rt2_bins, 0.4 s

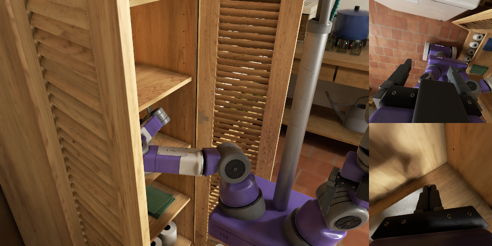R -100 -728 832, -16 -79 -60, -94 30 -15, 7. L 290 200 1164, 0 0 -100, 0 -100 0, 94. Camera 800 161 1610, -71 -48 -51, -56 83 0

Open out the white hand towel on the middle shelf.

0 122 117 115 132 102 133 241 128 128 128 128 128 128 0
